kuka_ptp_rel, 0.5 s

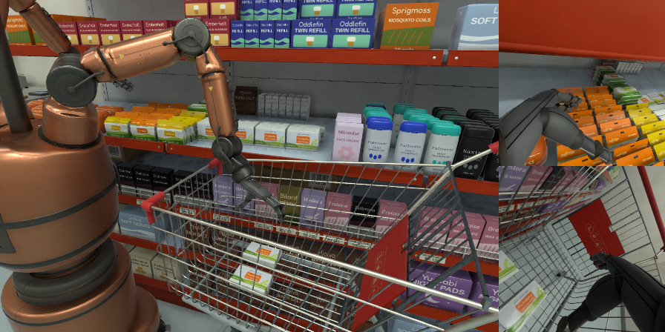R joints 49 51 -32 106 30 -21 2, 124 -652 775, -16 1 -99, -10 -99 1, 81, tips 13 -31 89, 18 110 90, 3 110 91, -11 111 87. L joints -10 25 -16 124 -79 -32 107, 480 58 1059, -4 -82 -57, -98 -8 17, 81, tips 13 10 103, 18 -89 104, 3 -89 105, -11 -90 102. Torso joints 155. Camera -588 -862 1243, 87 29 -39, 32 -95 0

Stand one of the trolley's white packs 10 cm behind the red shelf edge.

R: PTP_REL {A1 2.59, A2 5.88, A3 2.13, A4 -4.16, A5 -0.33, A6 -1.88, A7 1.77}
